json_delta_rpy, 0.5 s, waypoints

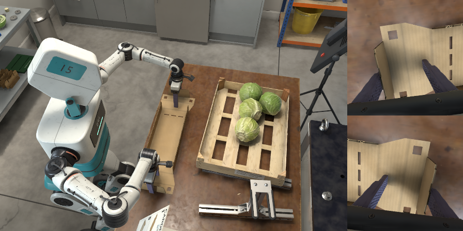R 381 -110 774, 0 4 -100, -13 -99 -4, 83. L 449 429 774, -1 -5 -100, -12 -99 5, 82. Base. Camera 587 -807 2170, -8 62 -78, 100 9 -4

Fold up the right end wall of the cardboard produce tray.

{"right": {"position": {"x": 1.6, "y": 8.5, "z": 20.7}, "rotation": {"roll": -2.4, "pitch": 0.5, "yaw": 0.0}, "grip": 0.64}, "left": {"position": {"x": -0.1, "y": -2.4, "z": -2.9}, "rotation": {"roll": -0.7, "pitch": 0.2, "yaw": -0.2}}, "base": {"forward": 0.1, "left": 0.0, "turn_left": 0.0}}
